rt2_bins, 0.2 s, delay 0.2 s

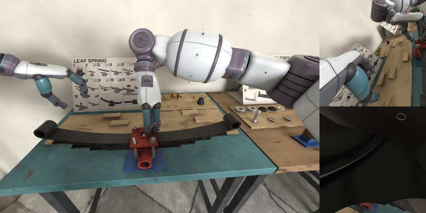R 600 -2 124, 0 2 -100, -100 2 0, 22, tips 22 36 154, 33 79 155, 9 79 154. L 719 298 169, 17 -20 -97, -63 73 -26, 57, tips 21 -19 153, 30 -97 155, 6 -96 155. Base. Head -4 31. Camera 271 -6 389, 85 -6 -52, -7 -100 0

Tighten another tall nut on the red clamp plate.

0 128 127 127 128 128 202 206 128 128 128 128 128 128 128 128 128 128 128 128 128 128 128 134 128 128 128 128 128 128 128 128 128 128 128 128 128 128
